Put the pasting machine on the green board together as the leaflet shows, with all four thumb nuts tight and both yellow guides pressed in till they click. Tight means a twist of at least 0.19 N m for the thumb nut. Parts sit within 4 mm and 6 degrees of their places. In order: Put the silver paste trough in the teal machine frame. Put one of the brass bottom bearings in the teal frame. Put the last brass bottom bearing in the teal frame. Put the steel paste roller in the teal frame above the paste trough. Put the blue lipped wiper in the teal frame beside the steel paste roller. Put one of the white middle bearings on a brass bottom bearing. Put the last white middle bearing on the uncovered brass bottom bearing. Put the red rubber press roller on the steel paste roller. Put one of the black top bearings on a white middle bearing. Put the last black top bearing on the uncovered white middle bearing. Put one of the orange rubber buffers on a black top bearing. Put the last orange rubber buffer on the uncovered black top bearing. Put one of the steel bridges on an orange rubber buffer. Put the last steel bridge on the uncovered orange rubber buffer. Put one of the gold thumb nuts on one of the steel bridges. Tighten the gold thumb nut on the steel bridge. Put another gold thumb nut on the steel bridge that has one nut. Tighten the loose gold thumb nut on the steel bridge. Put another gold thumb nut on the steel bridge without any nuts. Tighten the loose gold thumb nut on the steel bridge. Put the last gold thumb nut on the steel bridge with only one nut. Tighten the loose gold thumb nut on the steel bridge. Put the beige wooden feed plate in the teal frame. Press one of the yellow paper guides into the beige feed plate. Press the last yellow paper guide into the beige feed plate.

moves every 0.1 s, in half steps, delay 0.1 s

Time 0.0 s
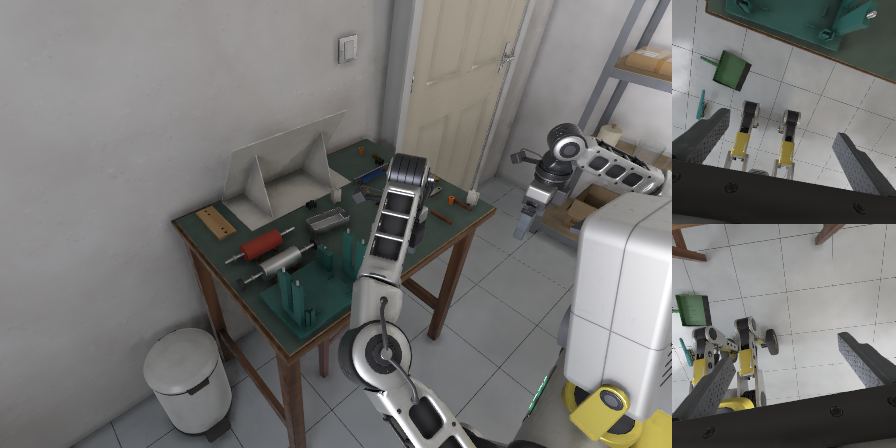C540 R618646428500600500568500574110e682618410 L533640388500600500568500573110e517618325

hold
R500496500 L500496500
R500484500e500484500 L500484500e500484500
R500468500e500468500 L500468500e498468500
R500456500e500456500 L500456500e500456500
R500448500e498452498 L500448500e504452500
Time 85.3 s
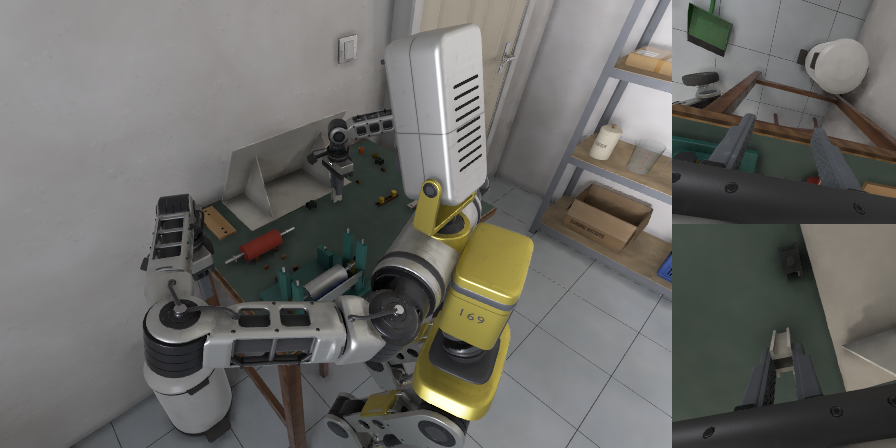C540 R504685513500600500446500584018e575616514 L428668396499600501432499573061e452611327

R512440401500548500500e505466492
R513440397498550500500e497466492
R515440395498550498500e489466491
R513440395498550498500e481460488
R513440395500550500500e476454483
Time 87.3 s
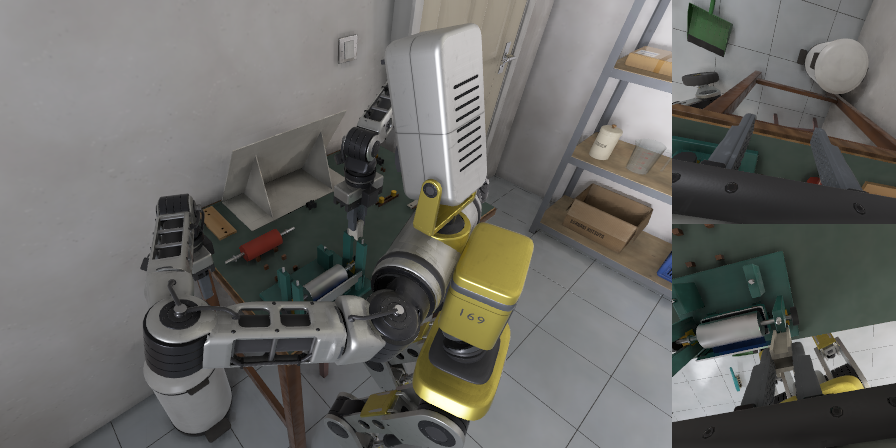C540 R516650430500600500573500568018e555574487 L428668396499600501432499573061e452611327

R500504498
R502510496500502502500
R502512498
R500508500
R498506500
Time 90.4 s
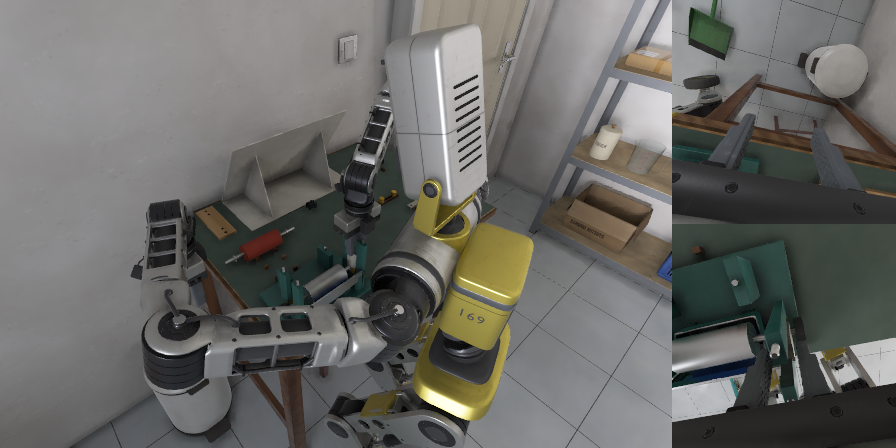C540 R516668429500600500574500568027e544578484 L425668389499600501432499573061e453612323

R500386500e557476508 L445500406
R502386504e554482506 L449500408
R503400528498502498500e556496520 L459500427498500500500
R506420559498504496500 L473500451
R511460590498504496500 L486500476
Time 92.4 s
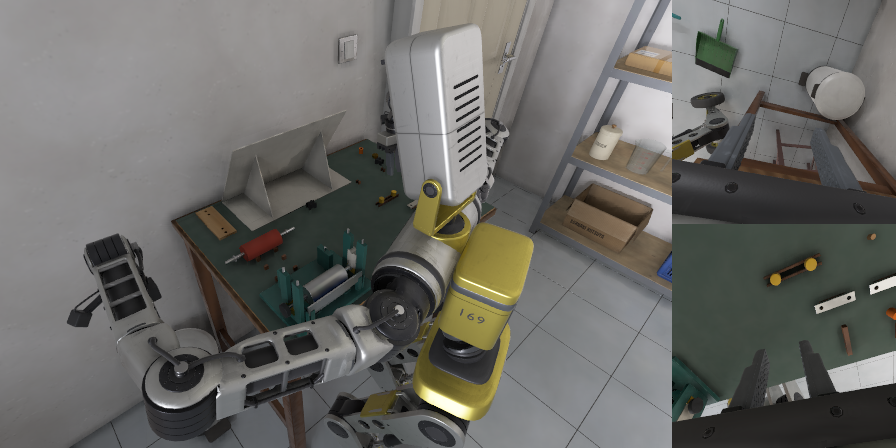C540 R551660506507599486584501554033e613629506 L411668365500600500432499573061e458615310

R548518519500504496500e535510477
R545514515500502498500e537502476
R545512515500502498500e533502475
R551516513498504498500e535506471
R575522516496504498500e553506453
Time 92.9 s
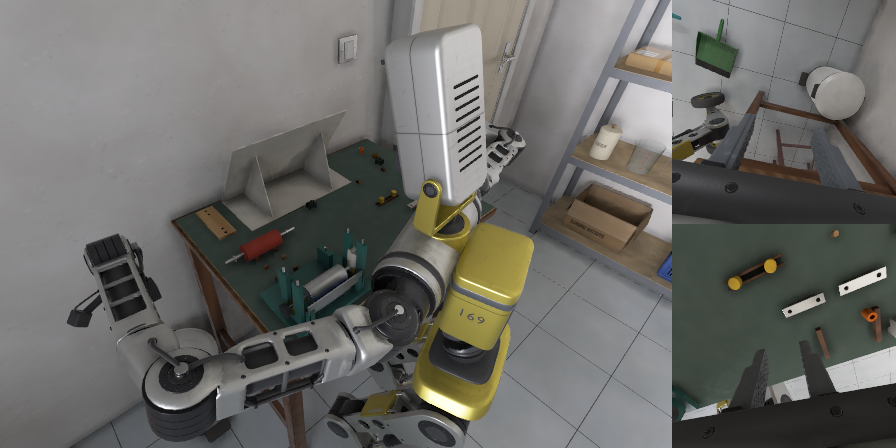C540 R564664511509598485586500552033e623633499 L411668365500600500432500573061e458615310

R601530517496504498500e569496433
R613530514496506498500e573474421
R616528510496506498500e565456420
R614528510496504498500e548438425
R612528510496504498500e538426428
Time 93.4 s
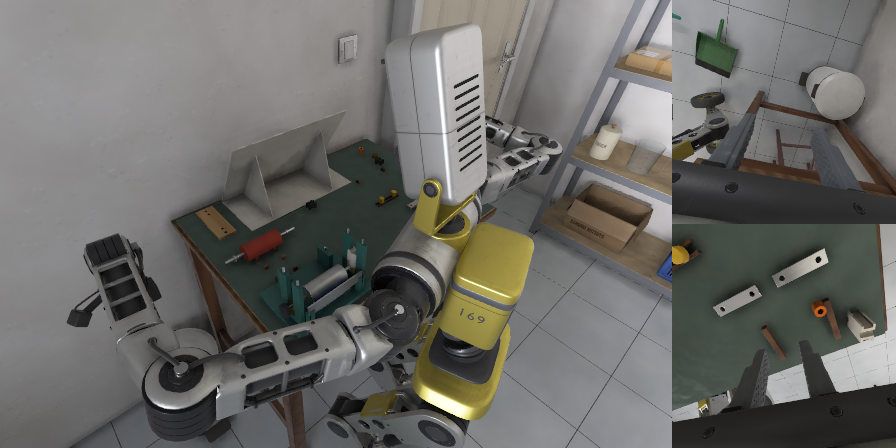C540 R592672514510597480588501548033e640629482 L411668365500600500432500573061e458615310

R610526509498506496500e522432442
R600524508498504496500e515462455
R578520506498502498500
R552512505498502500500
R524506502
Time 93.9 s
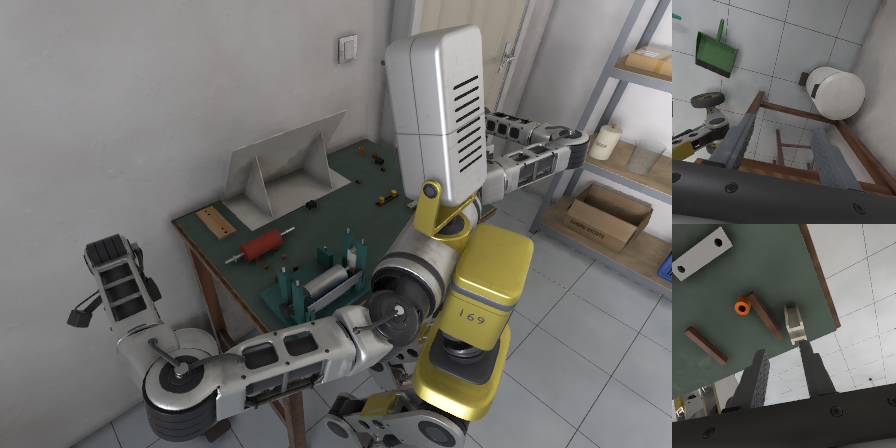C540 R616678517511597477590500545033e646616468 L411668365500600500432500573061e458616310

R506502501
hold
hold
R504518504500492498500
R507534509500484498500
R503538506
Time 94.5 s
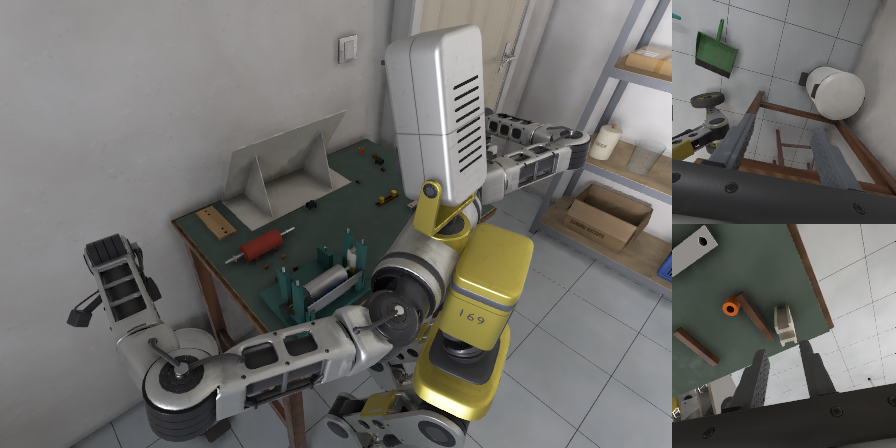C540 R619680517512597477589500546033e646616467 L411668365500600500432499573061e458615310

R500534502500496500500
R500532500
R500528500
R500516500
hold
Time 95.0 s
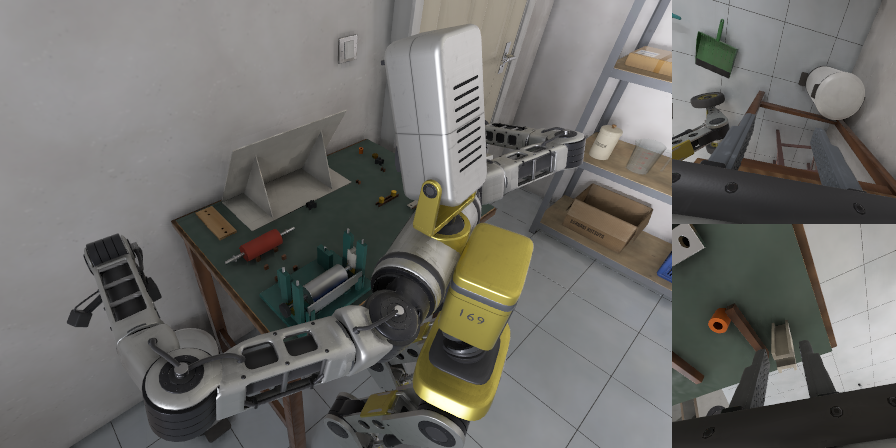C540 R620689518513596477586500551033e646618469 L411668365500600500432500573061e458615310

R500500500
hold
R500500500500500500467
hold
hold
hold
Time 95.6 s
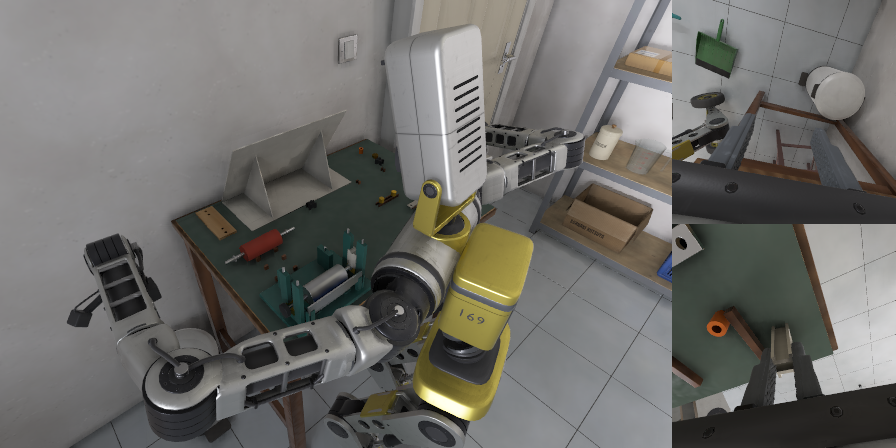C540 R620690518513597478586500551018e646618470 L411668365500600500432500573061e458615310

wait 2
R492478495
R479456488
R458452476500498500500e503496492
R437458463e500502500
R420462454500498500500
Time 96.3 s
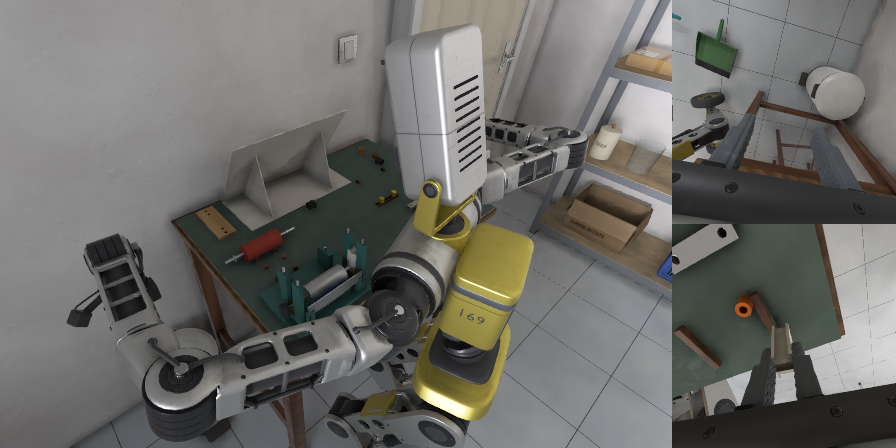C540 R613682514514597478586500552018e646616468 L411668365500600500432500573061e458615310

R409462448500496500500
R401462443
R400464441498496500500e478484542
R398466439498496502500e468486553
R396466439498496502500e463502567
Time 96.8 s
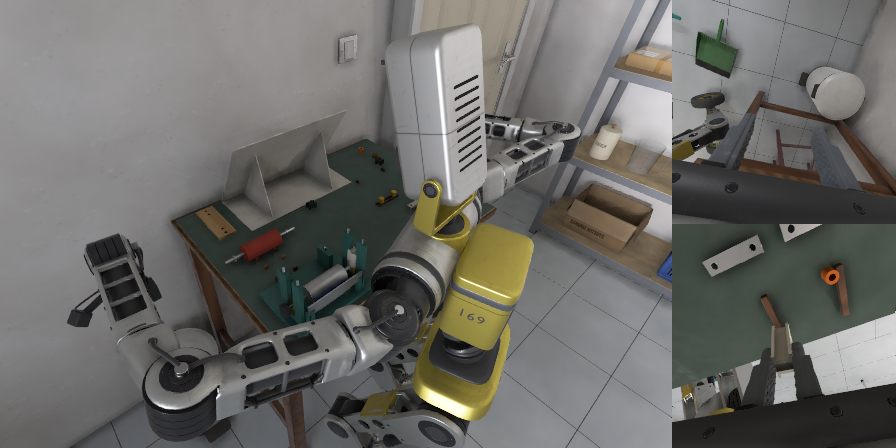C540 R588672500515597479584498554018e643614474 L411668365500600500432500573061e458615310

R396466439e447518583
R398468439500498500500e430526593
R398468435498496502500e409538599
R401466431498496502500
R401466429498496502500
